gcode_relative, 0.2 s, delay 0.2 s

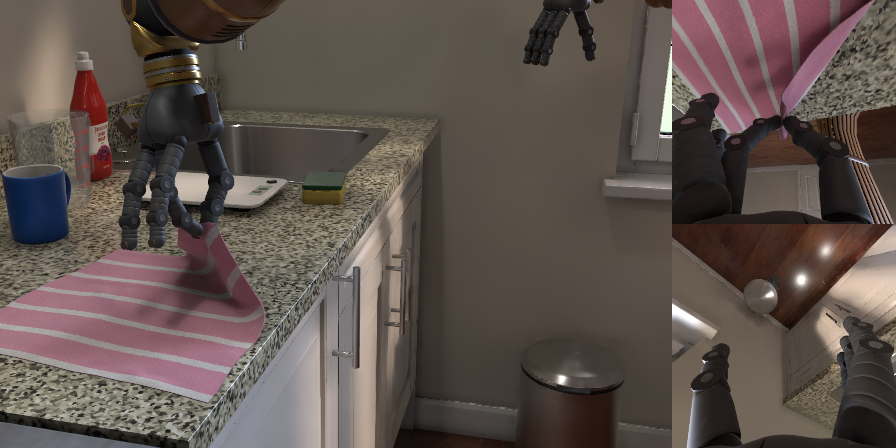R 699 -236 1114, 0 0 -100, 0 100 0, 126, tips 0 -75 145, 23 74 147, 0 74 147, -23 74 147. L 335 674 1010, -25 -5 -97, 37 -93 -5, 0, tips 0 9 145, 23 -79 145, 0 -8 147, -23 -79 145. Camera -432 949 1263, 82 -48 -30, -50 -86 0

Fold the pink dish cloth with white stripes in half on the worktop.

T2 G91 G1 X7.8 Y37.4 Z1.2 A0.9 B-4.5 C6.3 S0.0
